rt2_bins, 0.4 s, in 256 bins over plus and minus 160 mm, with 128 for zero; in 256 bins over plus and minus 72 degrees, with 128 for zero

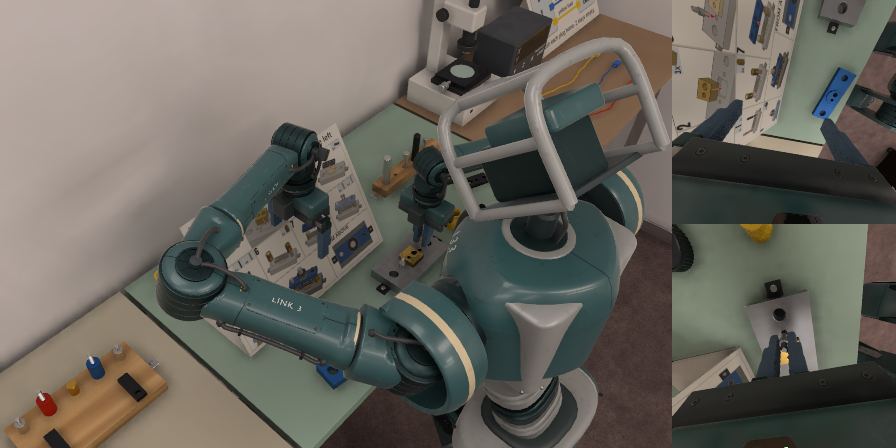R 340 -166 60, -1 0 -100, -100 -9 1, 12. L 405 129 231, 0 0 -100, -100 -8 0, 110. Base. Camera -219 629 1066, 51 -49 -71, -68 -73 1

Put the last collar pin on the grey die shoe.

0 128 128 123 128 128 128 255 128 128 128 128 128 128 0 128 128 128
